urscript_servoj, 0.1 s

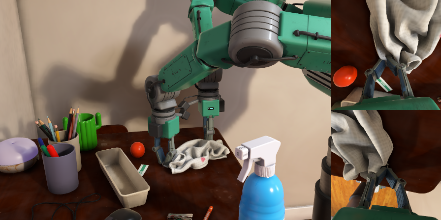R joints 115 21 46 120 -84 -45 87, 394 -127 20, 0 8 -100, 0 -100 -8, 0. L joints 105 -7 48 70 -57 -58 -69, 541 -24 12, 0 0 -100, -76 65 0, 4. Torso joints 225. Base. Camera 620 923 515, -8 -93 -35, -99 10 -3
servoj([2.0040, 0.3717, 0.8043, 2.0898, -1.4688, -0.7910, 1.5259]) # right
rq_move(255) # right
servoj([1.8254, -0.1228, 0.8464, 1.2137, -0.9920, -1.0050, -1.2128]) # left
rq_move(247) # left
set_torso([0.225])
set_base([0.000, 0.000, 0.0000])

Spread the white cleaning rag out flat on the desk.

servoj([2.0644, 0.3777, 0.8179, 2.0989, -1.3919, -0.8608, 1.4860]) # right
rq_move(202) # right
servoj([1.8218, -0.1228, 0.8447, 1.2128, -0.9940, -1.0010, -1.2132]) # left
rq_move(255) # left
